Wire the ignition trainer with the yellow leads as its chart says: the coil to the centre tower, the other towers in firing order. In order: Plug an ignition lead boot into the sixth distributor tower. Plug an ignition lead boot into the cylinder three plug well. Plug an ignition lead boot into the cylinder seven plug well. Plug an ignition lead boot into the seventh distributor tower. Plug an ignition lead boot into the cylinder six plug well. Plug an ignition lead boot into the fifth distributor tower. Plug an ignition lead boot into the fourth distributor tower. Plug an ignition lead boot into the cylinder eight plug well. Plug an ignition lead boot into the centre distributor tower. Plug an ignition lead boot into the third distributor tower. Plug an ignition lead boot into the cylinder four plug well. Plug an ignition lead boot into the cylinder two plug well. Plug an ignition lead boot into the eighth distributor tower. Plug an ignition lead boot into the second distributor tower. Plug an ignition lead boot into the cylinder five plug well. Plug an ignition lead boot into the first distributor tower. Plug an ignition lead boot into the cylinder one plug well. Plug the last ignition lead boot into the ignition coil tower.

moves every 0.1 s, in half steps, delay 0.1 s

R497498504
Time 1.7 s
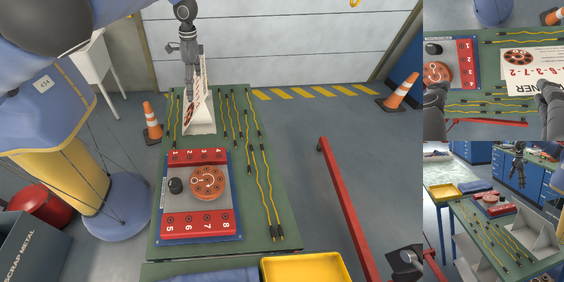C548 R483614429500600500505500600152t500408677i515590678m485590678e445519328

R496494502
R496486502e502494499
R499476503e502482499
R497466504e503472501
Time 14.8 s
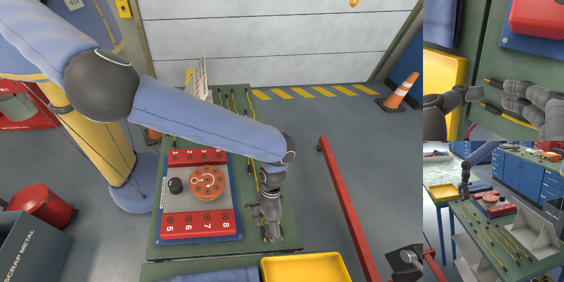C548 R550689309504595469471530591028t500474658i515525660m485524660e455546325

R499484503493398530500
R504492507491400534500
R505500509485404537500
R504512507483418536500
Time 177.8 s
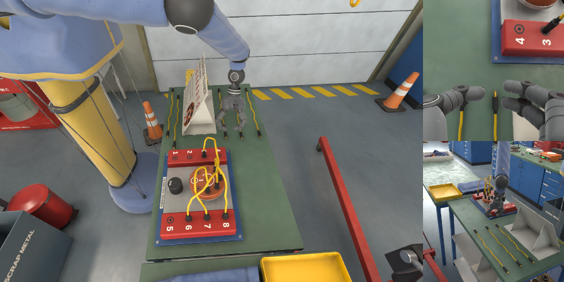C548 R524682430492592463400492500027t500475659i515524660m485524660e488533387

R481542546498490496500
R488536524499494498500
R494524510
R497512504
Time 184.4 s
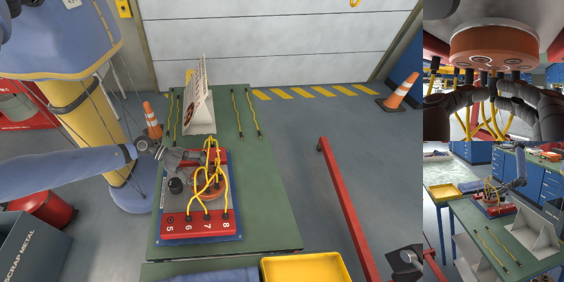C548 R497669355589538475528498596008t500483659i515514661m485513660e387575292

R497506504
Rt500516490i500485492m500489495
Rt500518489i500484491m500488494
Rt500519487i500483490m500487493
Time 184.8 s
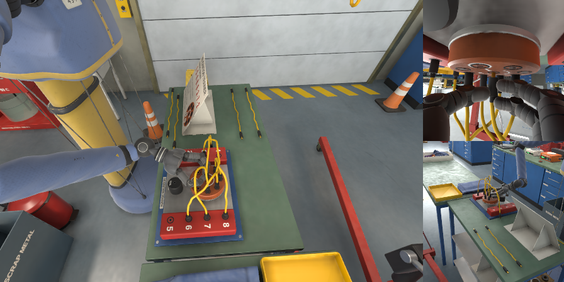C548 R497671355589538474528498596007t500483659i515514661m485511658e387576292

Rt500520487i500482490
Rm500487493
hold
hold
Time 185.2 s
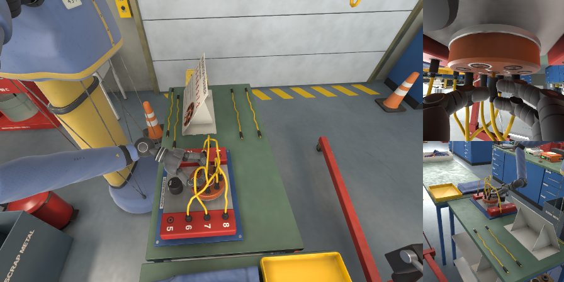C548 R497671355589538474528498596007t500483659i515514661m485511659e387576292

hold
R497506504
R497510504499500498500
R498514505
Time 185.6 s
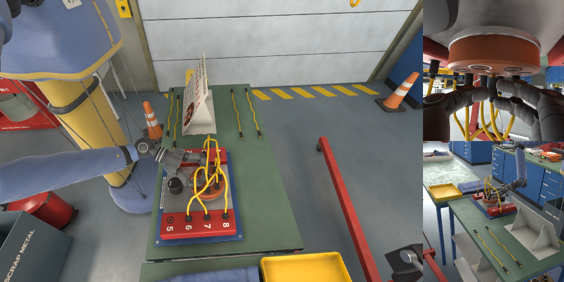C548 R497671355589537474528498596007t500483660i515514661m485511659e388576292

R496518506497500499500e496518505
R498520505e488520504
R497518504e488518504
R497516504e492510502
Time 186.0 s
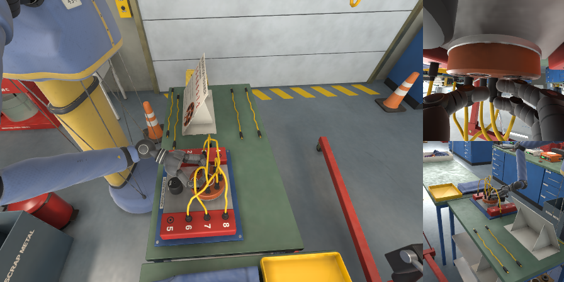C548 R497673355590536474528499596007t500483660i515513661m485511659e387580294

hold
R497506504
R498498505
R498496505500500500500
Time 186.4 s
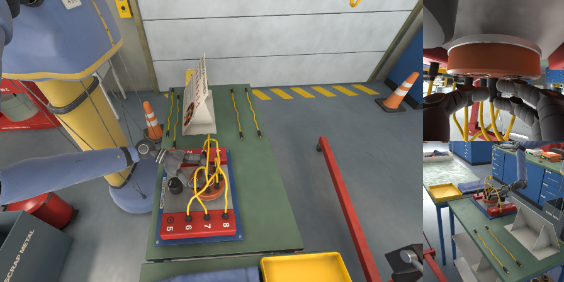C548 R497673355589536474528500596007t500483660i515513661m485511659e386581293

hold
hold
hold
hold
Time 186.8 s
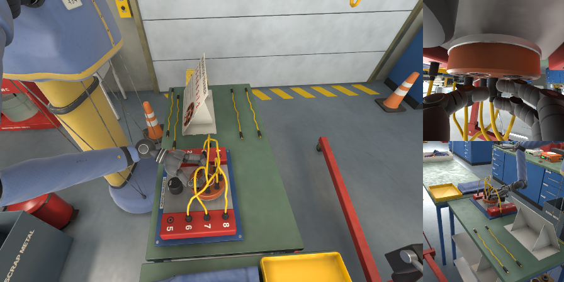C548 R497673355589536473528500596007t500483660i515513661m485511659e386581293

hold
Rm500487493
Rt500514491i500489493m500493495
Rt500502496i500501497m500504499
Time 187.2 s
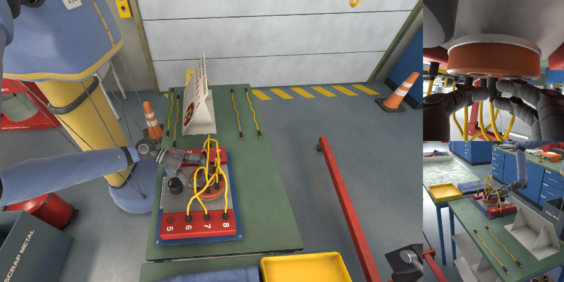C548 R497673355589536473528500596007t500483660i515513661m485510659e386581293

Rt500493500i500510499m500513501
Rt500491500i500512499m500514501
Rt500490502m500512502
Rt500496500i500505501m500505501
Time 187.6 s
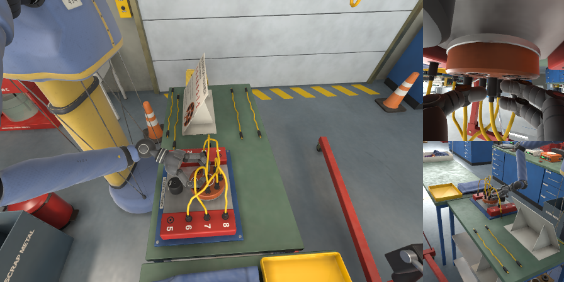C548 R497673356589536474528500596023t500476659i515522660m485522660e386581293

Ri500501500m500501500
Rt500501499
hold
R496496502
R491492505
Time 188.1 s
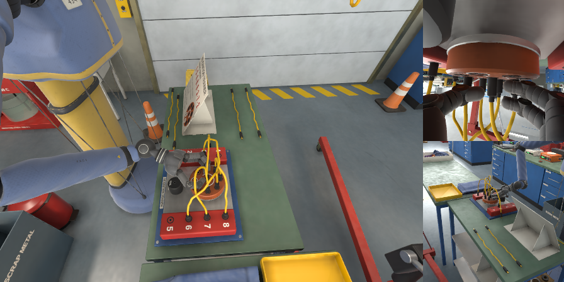C548 R497673355589536474528500596028t500474659i515525660m485525660e386581293

R482484509500498500500
R465466516497496504500
R453450526496490509500
R459442546489480519500e462430466
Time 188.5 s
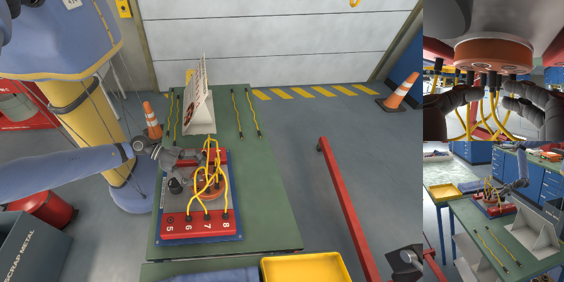C548 R491668358589538476526501597028t500474659i515525660m485525660e382579292

R468438564485470528500e466408464
R478442570481464528500
R486452565479462524500
R492460563480464522500
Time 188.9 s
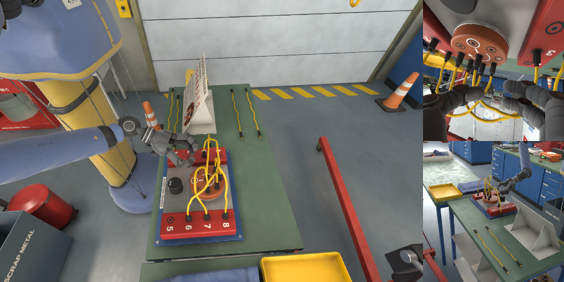C548 R485656371585552489503517599028t500474659i515525660m485524660e376564286

R494462564480462522500
R502468569477458521500e510432488
R511474573476452519500e531440495
R517478577475448517500e553444502
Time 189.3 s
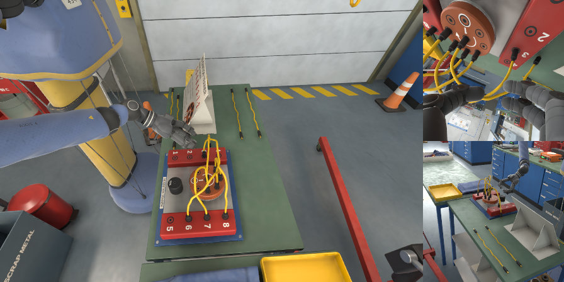C548 R485649385578563503471532590028t500474659i515525660m485524660e377552283

R529490577476446519500e585446512
R547502577476444524500e617450525
R555510573475446526500e632458538
R561516561475454526500e641460556
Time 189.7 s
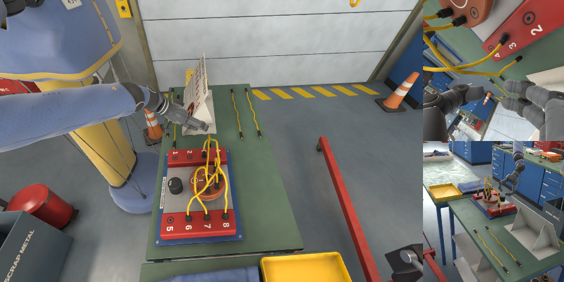C548 R492649402564574519434540564028t500474659i515525660m485524660e396543287

R560522548476462528500e643456568
R560522543474466529500
R562524538473470525500
R565526534472476524500
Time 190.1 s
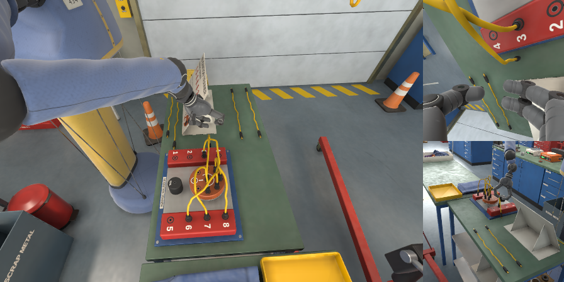C548 R505655413542588520412534534028t500474659i515525660m485524660e426535300

R564526528472482524500
R564528528472484524500e621476613
R564530528470486520500e615482623
R562532529469490518500e607494629
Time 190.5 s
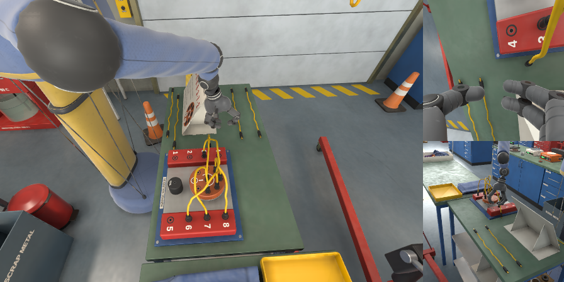C548 R519662418525597507404523514028t500474659i515525660m485524660e454529323

R560536530468490516500e599504636
R557538532470492516500e588512639
R549542538471494513500
R544542542471494510500
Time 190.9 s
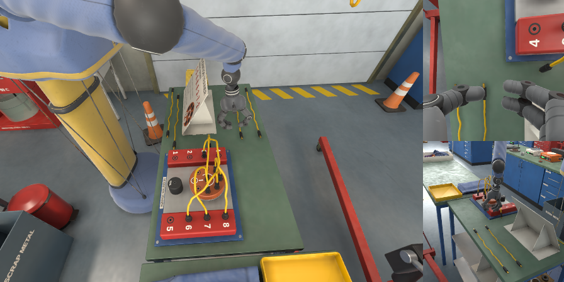C548 R532671424512598487401512503028t500474659i515525660m485524660e474529351

R541544544471494510500
R534550548471494510500
R527556553473494509500
R517552541480496506500
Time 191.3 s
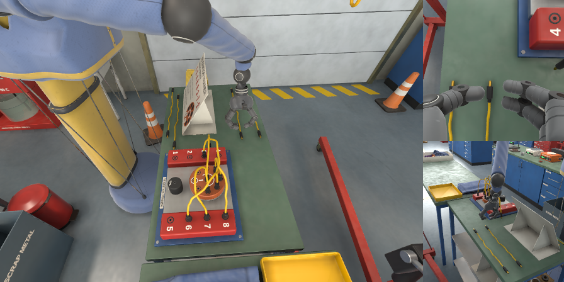C548 R540682433504595468400503497028t500474659i515525660m485524660e487537383

R507546526488496504500
R500532509
R499518503
R498506501
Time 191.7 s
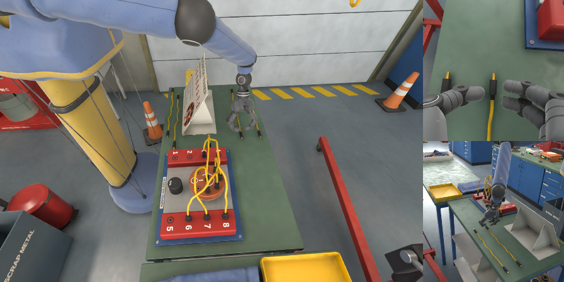C548 R542692437502592461400499495028t500474659i515525660m485524660e490547400

R499500503499500498500
R500498504
hold
R497500504t500503500i500497500m500497500
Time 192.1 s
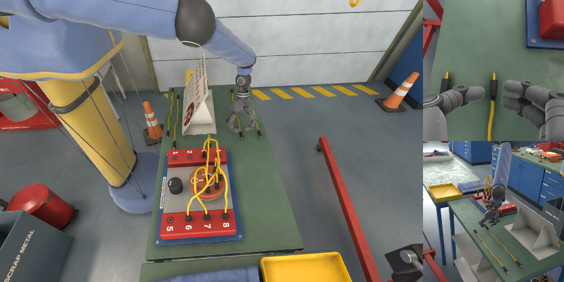C548 R542692437502592461400500495028t500474659i515525660m485524660e490548401

R497516504t500505500i500495500m500495500
R497534504
R497534504t500504500i500495500m500495500
R498526501t500503500i500495500m500495500
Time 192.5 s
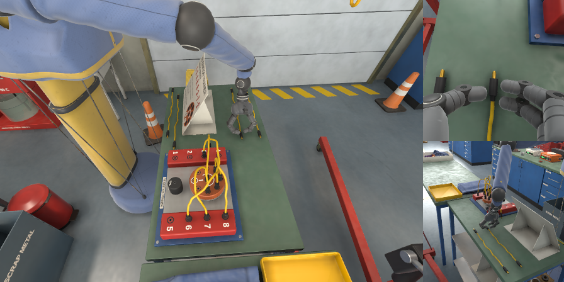C548 R542698438502592461400500495019t500479659i515520660m485520660e489551402

R498512501t500503500i500495500m500495500
Rt500503500i500495500m500496501
Rt500504499i500495500m500497501
Rt500504499i500495500m500497501
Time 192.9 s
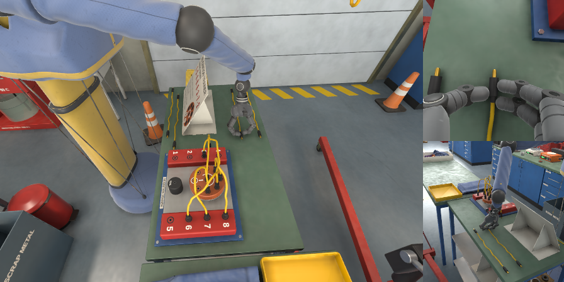C548 R542700438502592461400500495010t500482659i515515660m485515659e489553403

Rt500499500i500501500m500497502
Rt500505497i500495497m500497499
Rt500511493i500490494m500493496
Rt500518488i500485491m500488493
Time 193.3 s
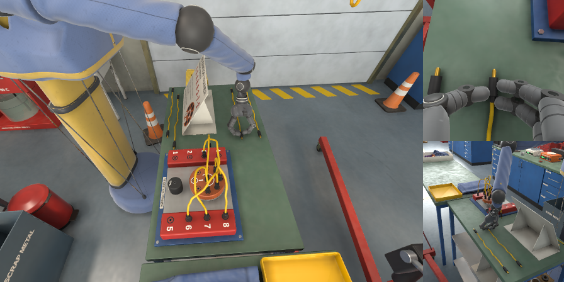C548 R542700438502592461400500495008t500482659i515514660m485513659e489553403

Rt500518489i500484492m500488494
R498492501m500488494
R497482499t500518489m500488494
R499454494504502498500t500516490i500485492m500490495e503464480
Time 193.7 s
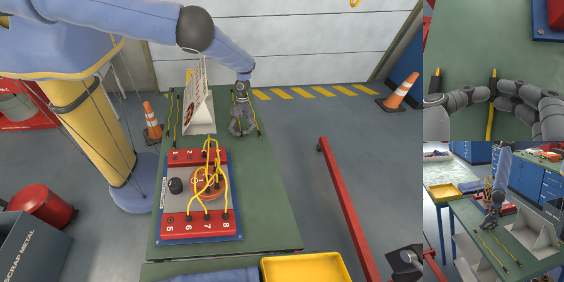C548 R542699438502592461400500495007t500483659i515515660m485511658e489553403

R498428488507504496500t500514492i500487494m500492496
R495424478517508494500t500516490i500485493m500490495e494436413
R492436471528514493500t500515491i500486493m500491495e479442380
R493438465534518492500t500518489i500484492m500488494
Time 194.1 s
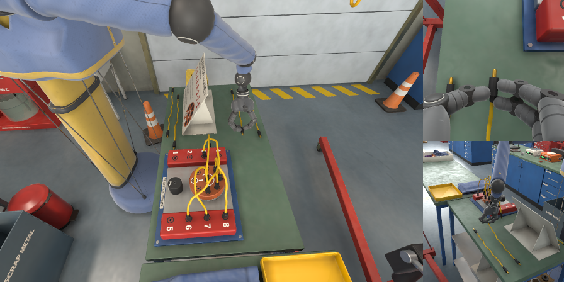C548 R541686434505595469400505499007t500483659i515514661m485511659e489541391

R492446468537520490500t500520487i500482490m500487493
R485460476539520489500
R485460480539518489500
R485460480539518489500i500481490
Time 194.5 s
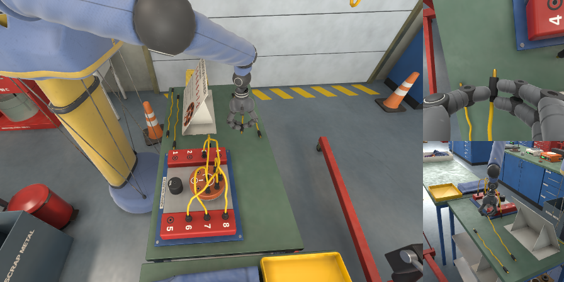C548 R540676428510599495402511516007t500484660i515515661m485511659e479534360

R481458485540520486500
R475454486542522485500
R471452488542520485500e399522379
R470450486542522485500e395522388
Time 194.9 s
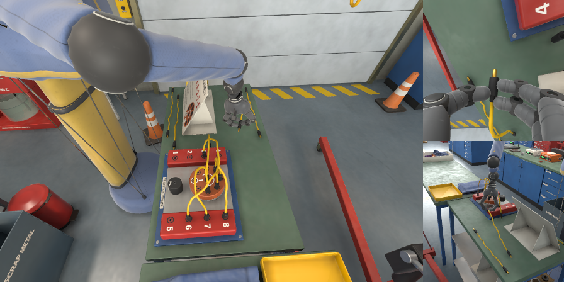C548 R535666425522595521407514535007t500484660i515514661m485511659e461536332

R464446487539524484500
R459442485538526483500
R453442484539528480500
R446444478537530481500
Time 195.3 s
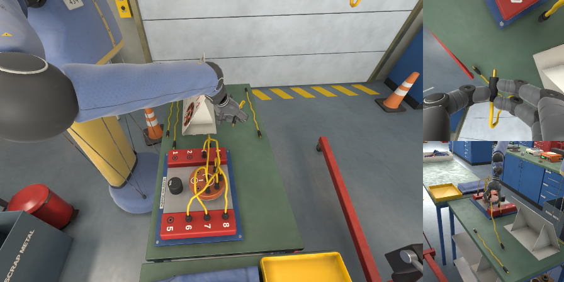C548 R528654421539583540418512555007t500484660i515514661m485511659e437540309

R433446471535536480500
R426450466533540481500e352532432
R414456455531548482500e348528441
R400466441528556484500e344530450
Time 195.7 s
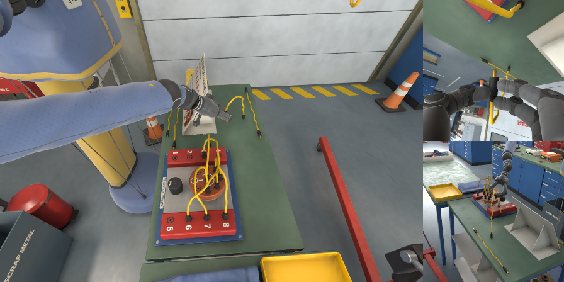C548 R514642414562566543439506579007t500484660i515514661m485511660e408547292

R398484433520558487500e361534466
R405502425515558490500e380534476
R427524423511554490500e416540489
R449540423507548492500
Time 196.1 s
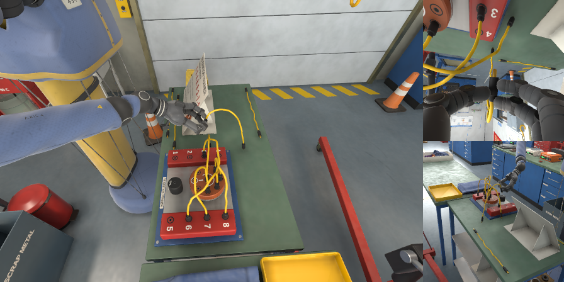C548 R493640398580556520477497597007t500484660i515514661m485511660e379553284

R466550425504542491500
R479556425500538487500
R490560429497534481500
R502562434494530480500
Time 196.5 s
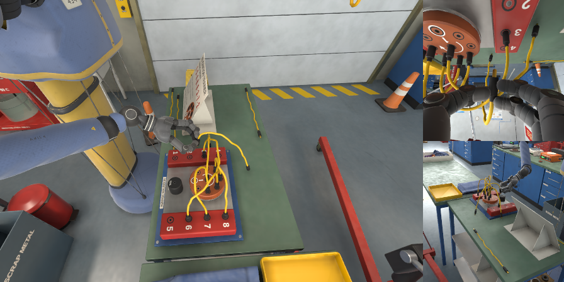C548 R488651380587550497506495600007t500484660i515514661m485511660e372564285

R515562443492524484500e530576532
R527552461492518488500
R531540482
R526526493498506496500
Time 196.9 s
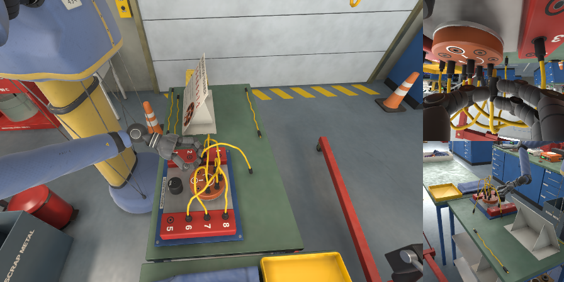C548 R492664369590541483520497598007t500484660i515514661m485511660e377579291

R515514499
R505504502t500518488i500483491m500488493
R499500503t500515491i500485493m500490495
hold
